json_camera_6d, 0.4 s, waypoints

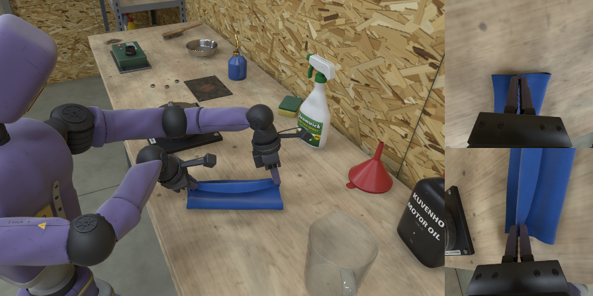R -75 90 898, 41 37 84, 24 84 -49, 3. L 138 77 913, 29 83 48, 1 50 -87, 3. Camera 659, -1 -80 -60
{"right": {"position": [-0.075, 0.090, 0.898], "rotation": [0.880, -0.401, -0.256, 0.241, 0.840, -0.486], "gripper": 0.003}, "left": {"position": [0.138, 0.077, 0.913], "rotation": [0.958, -0.255, -0.130, 0.014, 0.496, -0.868], "gripper": 0.003}}

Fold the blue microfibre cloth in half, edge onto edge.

{"right": {"position": [-0.076, 0.100, 0.911], "rotation": [0.881, -0.402, -0.249, 0.262, 0.854, -0.449], "gripper": 0.022}, "left": {"position": [0.138, 0.085, 0.927], "rotation": [0.960, -0.251, -0.125, 0.015, 0.491, -0.871], "gripper": 0.020}}
